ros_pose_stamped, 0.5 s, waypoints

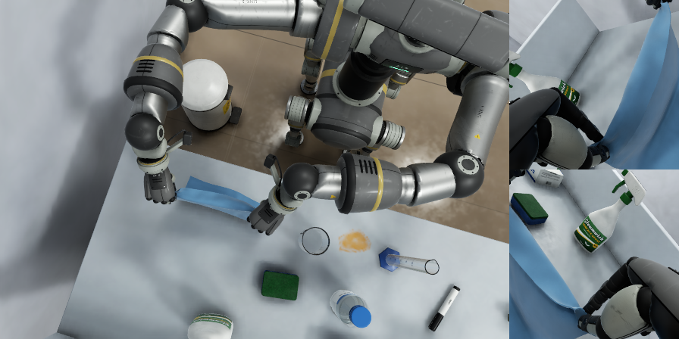R 666 -437 176, 4 1 -100, 92 39 4, 0, tips 13 31 104, 14 43 105, 5 38 55, -9 35 49, -18 35 45. L 659 -224 163, -1 0 -100, -87 49 0, 0, tips 12 -31 104, 14 -44 105, 6 -37 55, -9 -35 49, -18 -34 45. Camera 706 -226 1059, -17 -5 -99, -28 96 0
right_pose: {position: {x: 0.6658, y: -0.4366, z: 0.1758}, orientation: {x: 0.552, y: 0.833, z: 0.015, w: 0.011}}
right_gripper: {position: 0.0000}
right_thumb: {thumb_x: 0.0127, thumb_y: 0.0309, thumb_z: 0.1043}
right_index: {index_x: 0.0142, index_y: 0.0434, index_z: 0.1053}
right_middle: {middle_x: 0.0054, middle_y: 0.0376, middle_z: 0.0551}
right_ring: {ring_x: -0.0087, ring_y: 0.0349, ring_z: 0.0492}
right_little: {little_x: -0.0181, little_y: 0.0347, little_z: 0.0446}
left_pose: {position: {x: 0.6592, y: -0.2239, z: 0.1635}, orientation: {x: 0.507, y: -0.862, z: -0.001, w: 0.003}}
left_gripper: {position: 0.0000}
left_thumb: {thumb_x: 0.0123, thumb_y: -0.0310, thumb_z: 0.1040}
left_index: {index_x: 0.0141, index_y: -0.0439, index_z: 0.1052}
left_middle: {middle_x: 0.0057, middle_y: -0.0371, middle_z: 0.0551}
left_ring: {ring_x: -0.0087, ring_y: -0.0349, ring_z: 0.0490}
left_little: {little_x: -0.0182, little_y: -0.0343, little_z: 0.0447}

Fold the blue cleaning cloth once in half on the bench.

right_pose: {position: {x: 0.7118, y: -0.4362, z: 0.1003}, orientation: {x: 0.553, y: 0.833, z: 0.016, w: 0.014}}
right_gripper: {position: 0.0002}
right_thumb: {thumb_x: 0.0129, thumb_y: 0.0366, thumb_z: 0.1020}
right_index: {index_x: 0.0151, index_y: 0.0372, index_z: 0.1031}
right_ring: {ring_x: -0.0089, ring_y: 0.0351, ring_z: 0.0491}
right_little: {little_x: -0.0177, little_y: 0.0346, little_z: 0.0444}
left_pose: {position: {x: 0.7158, y: -0.2245, z: 0.0892}, orientation: {x: 0.507, y: -0.862, z: 0.001, w: 0.001}}
left_thumb: {thumb_x: 0.0133, thumb_y: -0.0371, thumb_z: 0.1021}
left_index: {index_x: 0.0149, index_y: -0.0382, index_z: 0.1032}
left_middle: {middle_x: 0.0056, middle_y: -0.0371, middle_z: 0.0550}
left_ring: {ring_x: -0.0089, ring_y: -0.0349, ring_z: 0.0488}
left_little: {little_x: -0.0178, little_y: -0.0344, little_z: 0.0447}
